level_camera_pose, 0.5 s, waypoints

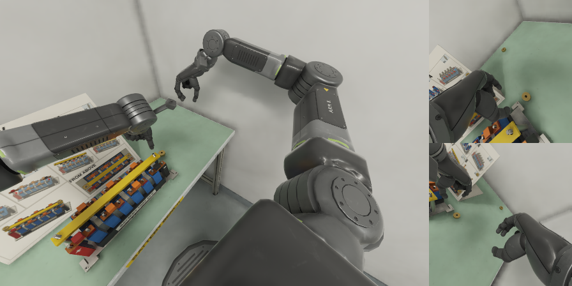R -92 318 528, 0 100 0, -97 0 23, 33, tips 15 23 124, 24 71 126, 6 71 125, -10 40 66, -21 39 60. L -238 413 368, 0 100 -1, 70 -1 -71, 30, tips 15 -16 124, 15 -78 125, 6 -43 74, -10 -40 66, -21 -39 59. Base. Head -42 45. Camera 531, 3 74 67, 100 -4 0
R477580382500600500403500523033t500500500i500500500m500500500r500500500l500500500 L441603342500600499570499429030t500500500i500500500m500500500r500500500l500500500 B500500500 E500500

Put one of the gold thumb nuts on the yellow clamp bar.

Ri500501500r500500499l501501500 L447615349500600500570500429031r500500499 E501500
